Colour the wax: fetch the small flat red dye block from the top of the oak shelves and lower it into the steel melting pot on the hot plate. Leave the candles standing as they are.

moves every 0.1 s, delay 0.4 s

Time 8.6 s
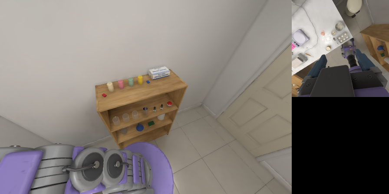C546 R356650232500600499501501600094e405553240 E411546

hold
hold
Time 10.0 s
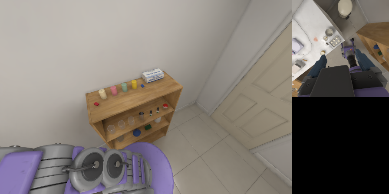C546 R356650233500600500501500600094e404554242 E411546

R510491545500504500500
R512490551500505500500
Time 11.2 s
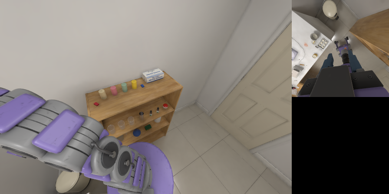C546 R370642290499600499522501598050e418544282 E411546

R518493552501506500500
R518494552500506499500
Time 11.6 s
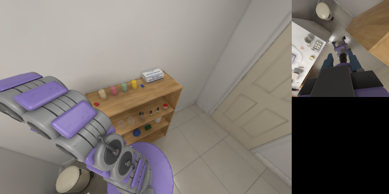C546 R377639310499600499529501596050e423543293 E411546

R518496552501506500500
R518497552501506500500
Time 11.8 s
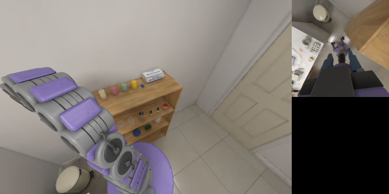C546 R381638322499600499534501594050e426543300 E411546

R518498551501505500500
R517498550501505500500
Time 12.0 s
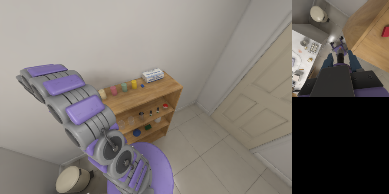C546 R386637336500600499538501592050e430545311 E411546

R516500545501504499500
R513499538501503500500
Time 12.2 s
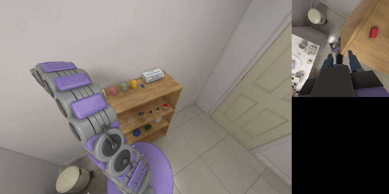C546 R388637345499600499541501591050e431546315 E411546

R511499528501503500500
R509499521
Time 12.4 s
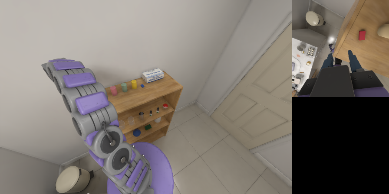C546 R393637359499600499546501589050e433549325 E411546

R505499511
hold
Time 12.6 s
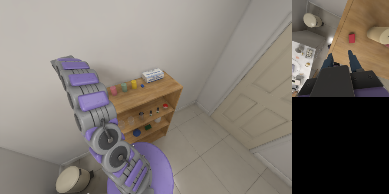C546 R396637367500600499548501588050e434551330 E411546

hold
hold
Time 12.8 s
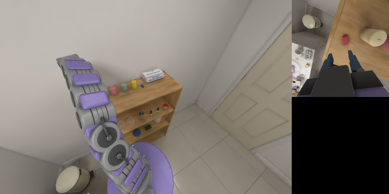C546 R397637372500600499549501587050e434553332 E411546

hold
hold
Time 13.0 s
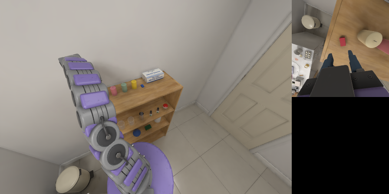C546 R398637373500600499549501587050e434553333 E411546

hold
R502497498
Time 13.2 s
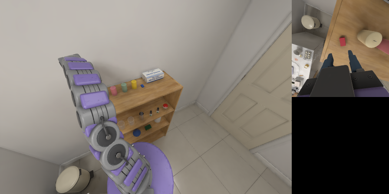C546 R398637373500600500549501587050e434553333 E411546

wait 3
R498502505500501500500
R496508510500502500500
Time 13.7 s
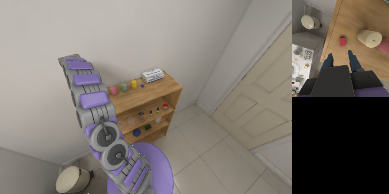C546 R398637373500600500549500587050e435552333 E411546

R496517512
R498523509501501500500
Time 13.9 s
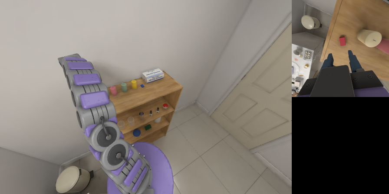C546 R398637373500600500549500587050e435553333 E411546

R500526504
R501524501
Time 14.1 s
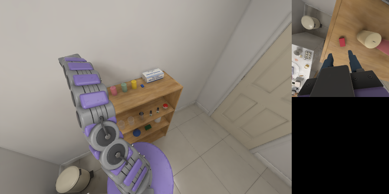C546 R397638375500600499550501587050e434553334 E411546

R502518499
R502511499
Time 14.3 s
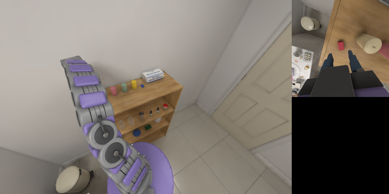C546 R396644378500600500551500586050e431559337 E411546

R501505498
R501501498500500500500
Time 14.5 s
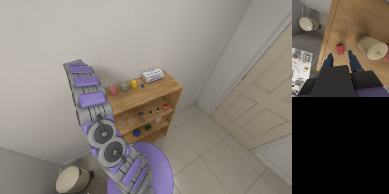C546 R396649379500600500551500586050e430560337 E411546

hold
hold
